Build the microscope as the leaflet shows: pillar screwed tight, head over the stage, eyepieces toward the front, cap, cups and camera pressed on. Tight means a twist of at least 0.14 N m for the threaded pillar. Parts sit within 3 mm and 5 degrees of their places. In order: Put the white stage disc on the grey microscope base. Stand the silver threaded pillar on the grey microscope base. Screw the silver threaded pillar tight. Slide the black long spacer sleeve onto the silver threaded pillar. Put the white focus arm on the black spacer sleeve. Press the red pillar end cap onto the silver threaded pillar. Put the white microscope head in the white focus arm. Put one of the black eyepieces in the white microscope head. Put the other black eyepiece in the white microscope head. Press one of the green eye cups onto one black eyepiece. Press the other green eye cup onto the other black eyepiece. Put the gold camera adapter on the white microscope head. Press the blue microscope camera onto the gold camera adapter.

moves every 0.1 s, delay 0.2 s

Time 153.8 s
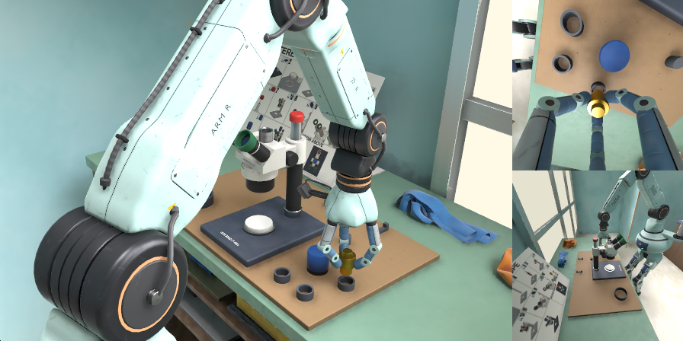C526 R541656475500600500586500550026t500480645i519510645m481511646e504529430

R500498500t500513494i482491491m518489490
hold
Rm518490490
R499498501
R495488507
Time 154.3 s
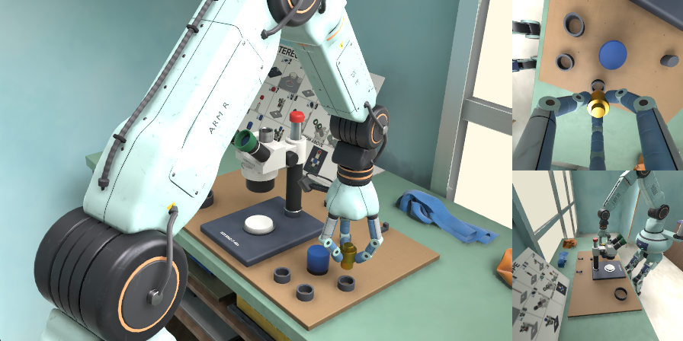C526 R541654476500600500586500550026t500480645i519510645m481511646e503528430

R490476513
R485464519
R481456521
R480454523
R480455524
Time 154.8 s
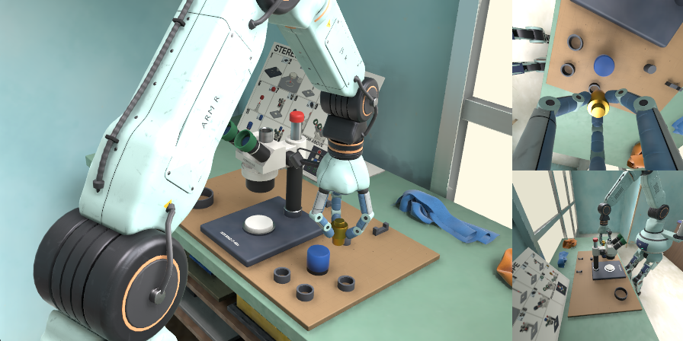C526 R535639483500600500586500550026t500480645i519510645m481511646e496523427

R480457525500501500500
R479458525
R477460527
R474462531
R471466535501500501500
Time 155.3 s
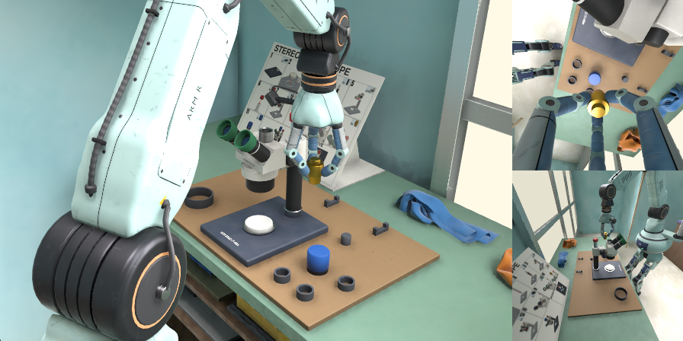C526 R524616497501600500587500550026t500480645i519510645m481511646e488518426

R468471537
R468478538500501500500
R469483538
R478498528
R488510515
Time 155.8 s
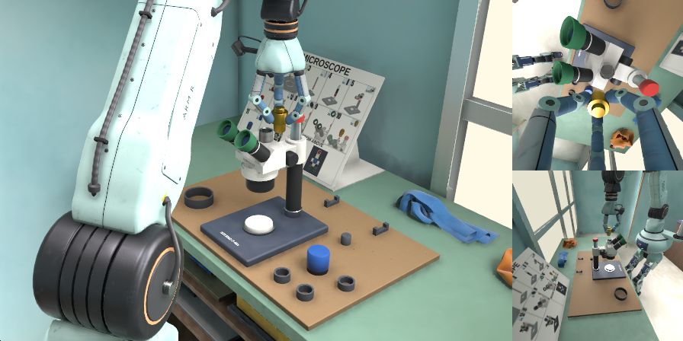C526 R507601517501600500587499549026t500480645i519510645m481510646e483523435

R496510505
hold
R500500500501500500500
hold
hold
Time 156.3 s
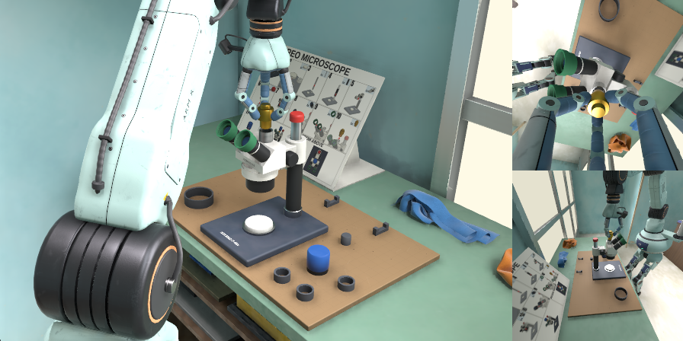C526 R504604521500600501587499549026t500480645i519510645m481510646e482525438

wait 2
R501502500500500501500
R502504500
R502506501499500501500
R500507501
R499510501
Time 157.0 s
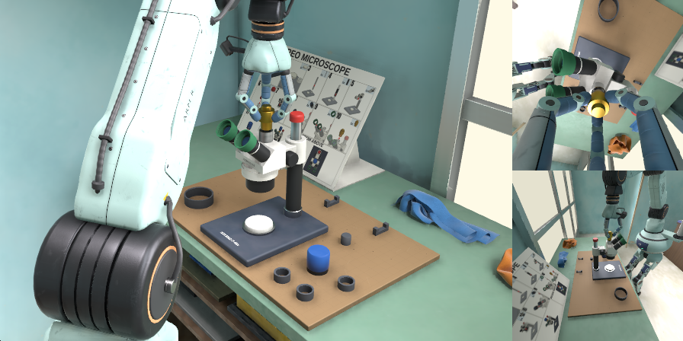C526 R505605521499600500587501549026t500480645i519510645m481510646e482526439

R499512500
R500509500
R500504501
R500501501
R500501500
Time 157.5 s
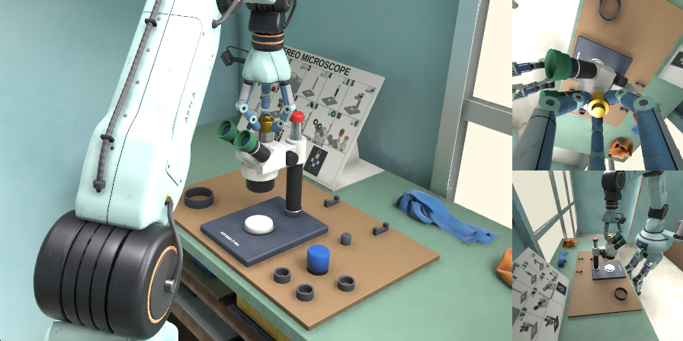C526 R504610521499600500587501549026t500480645i519510645m481510646e483527440

hold
hold
hold
R500500501t500506497i491496496m509495496
Rt500499500i499500500m501500500
R500499501t500498500i502501500m498501500
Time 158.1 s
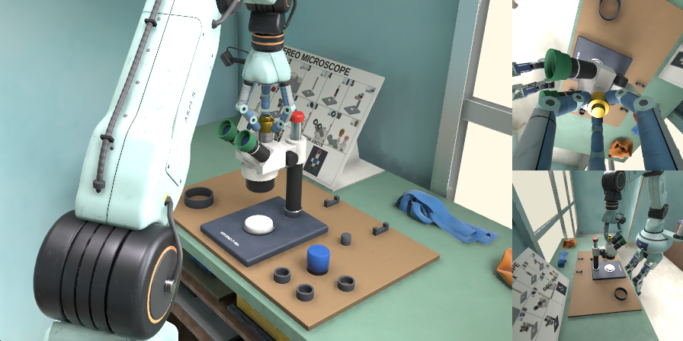C526 R504610521499600500587501549026t500480645i519510645m481510646e483527440

R500498500t500496500i504502500m497502500
R500493500t500492500i507504500m494504500
R500487500t500492501i506504501m494505501
R500482500m496503501
R500480500
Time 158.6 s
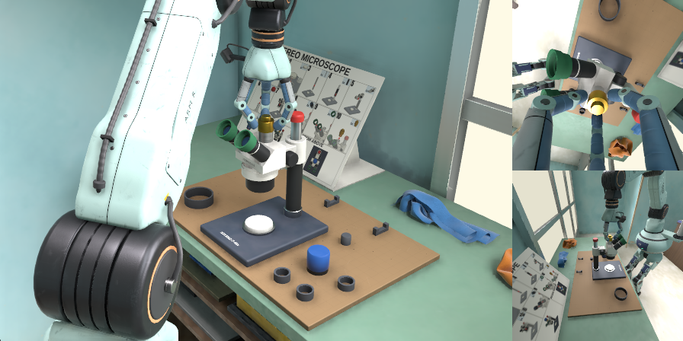C526 R504607522499600500587501549042t500471646i525514646m475514646e483527439

R500487500i501501500
Rt500499500
R500500500
hold
R501500498t500499500i501501500
R509500489
R519500477t500498500i501501500m498501499
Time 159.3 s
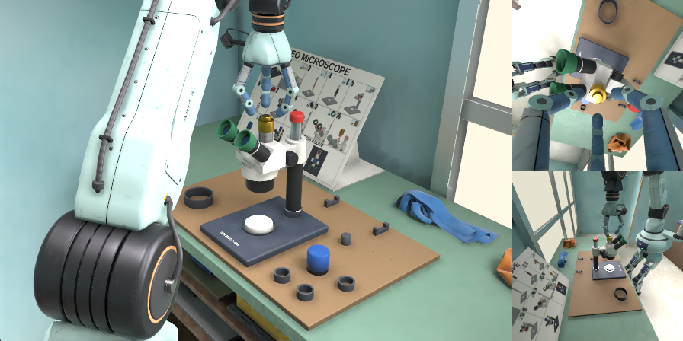C526 R504601522499600500587501549046t500469646i527515646m473515647e482526438

R529500466m498501500
R533502459t500498500i501501500m498501500
R533508458i501501500
R531516460t500498500i502501500m498501500
R528528467
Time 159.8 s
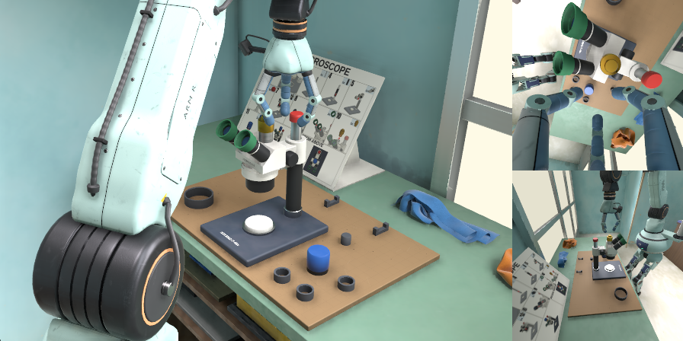C526 R517602506499600501587501549050t500466646i529517646m471516647e486518426

R524539473t500498500i502501500m498502500
R517548481499500499500
R510552489t500498500i502501500m498501500
R504554495500500499500
R501554499t500498500i502501500m498501500
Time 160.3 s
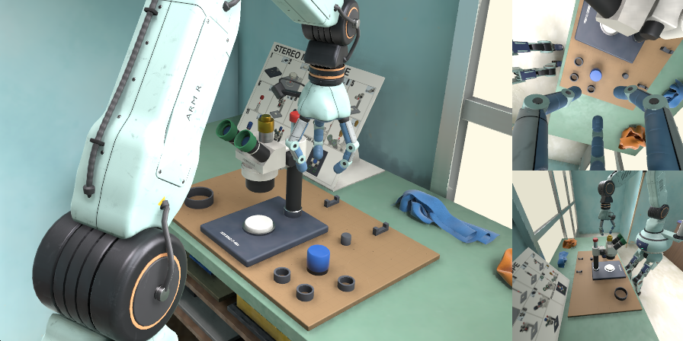C526 R529622491499600500587501549056t500464646i531518647m469518647e492519426

R500554500
R499552500
R500542499
R500529499
R500515499
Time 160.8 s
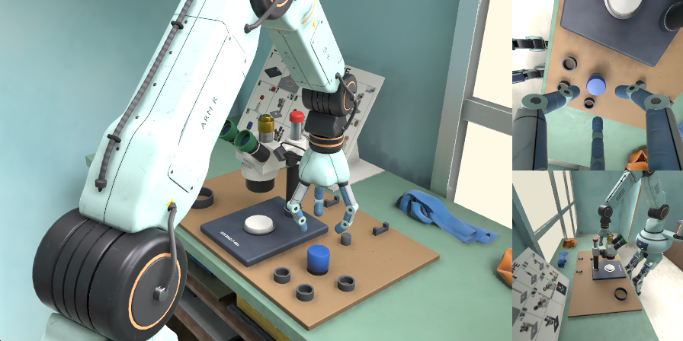C526 R530651490499600499587501549060t500462646i533519647m467519647e498530436

R500504499500500499500
hold
hold
hold
hold
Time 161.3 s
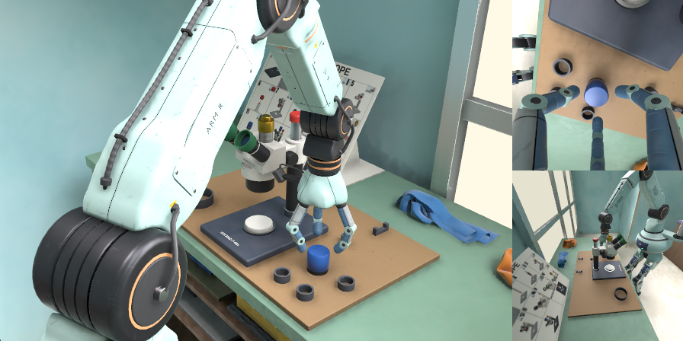C526 R530657489500600500587500549060t500462646i533519647m467519647e499532437

hold
R501506498
R501512497
R500514497
R500513499t500503500i497499500m503498500
R500510500t500506499i492495498m508495498
R500507500t500504500i496498500m504498500
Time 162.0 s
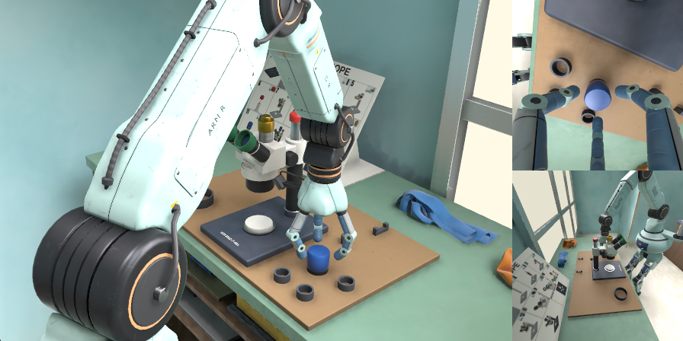C526 R530661488500600500587500549060t500462646i533519647m467519647e500534439

R500504500t500508500i494497500m506497500
R500502500t500508498i491494497m510494497
Rt500503500i497498500m503498500
Rt500499501i500500501m501500501
Rt500510497i488493496m511494496
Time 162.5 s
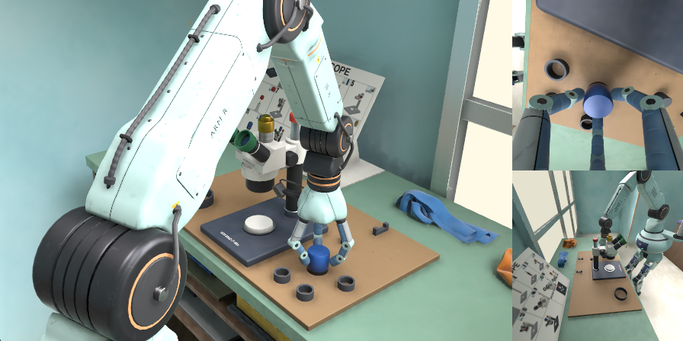C526 R530664488500600500587500549040t500471645i525514645m476514645e501536440

Rt500520492i475486487m524486487
R500499500t500525488i469482481m530482481
R500496500
R500490500i471483482m529483482
R500486499
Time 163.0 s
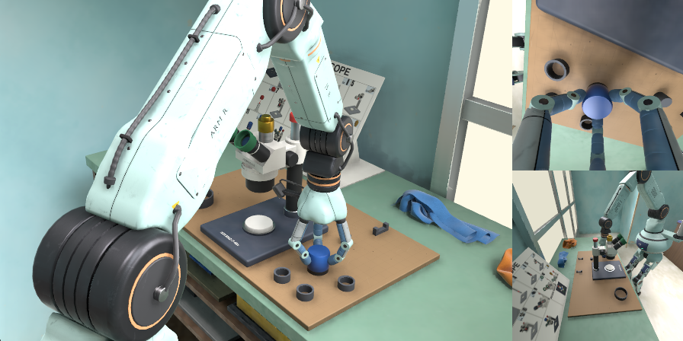C526 R530664488500600500587500549037t500473645i523513645m478513645e501535440

R500485499
R500486500
R500492500
hold
hold
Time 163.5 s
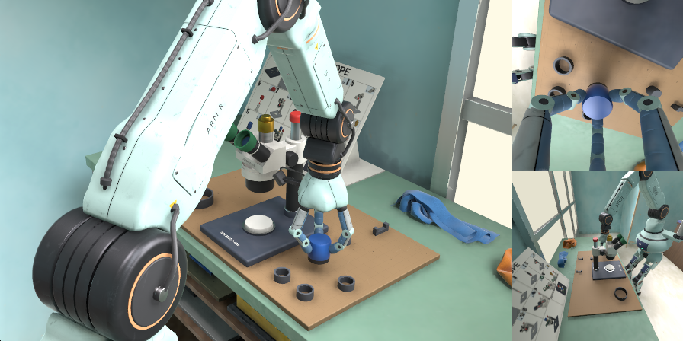C526 R530657488501600500587500549037t500473645i523514645m478513645e499531437

R499485502
R497470504
R495456506501500500500
R495449507
R495444508
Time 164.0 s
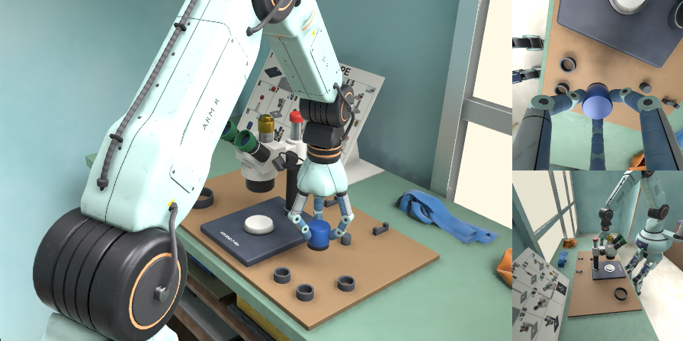C526 R529646490501600500587499549037t500473645i523514645m478513645e496526433

R494445508500501500500
R494445508
R495447507
R495447508
R493448511
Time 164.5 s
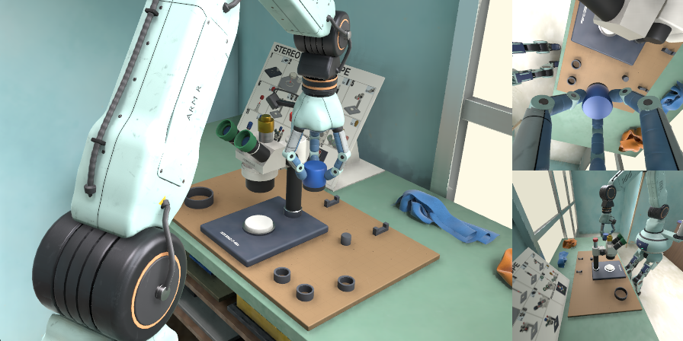C526 R526615494501600501588499548037t500473645i523514645m478513645e488517423

R488450516
R483455521500501500500
R475471531
R468487539
R465498543
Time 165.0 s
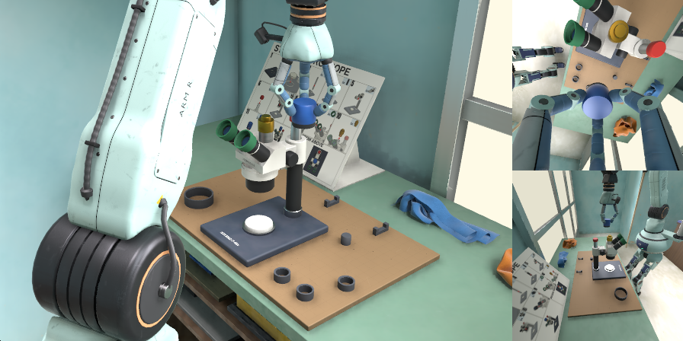C526 R518591504501600501588498547037t500473645i523514645m478513645e484516424

R466503541501500501500
R477511528
R489516514501500500500
R497511504
R499504501
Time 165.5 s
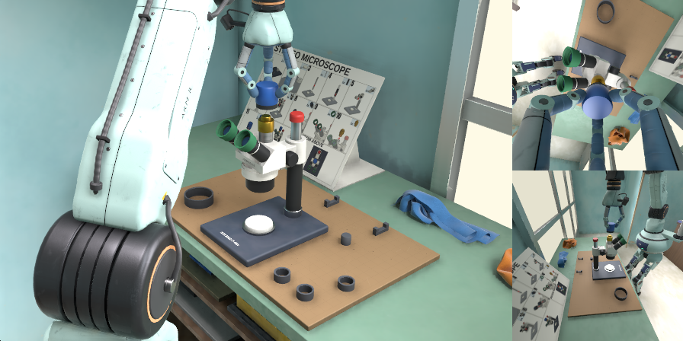C526 R504594522501600501588499547037t500473645i523514645m478513645e481524437

hold
hold
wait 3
R501500498
R503500497
R503503497
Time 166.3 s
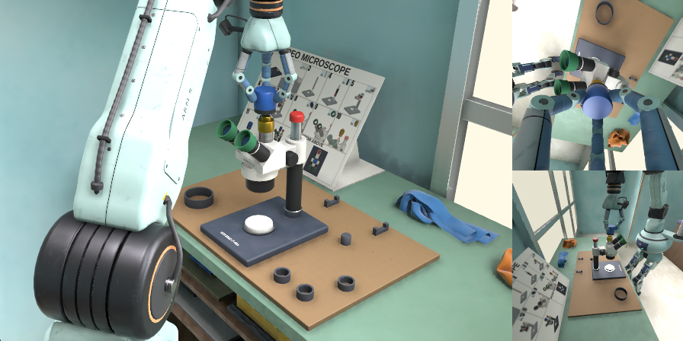C526 R504595522501600502588498547037t500473645i523514645m478513645e481524437

R501507499
R500508500
R500507501
R500506501
R499505501
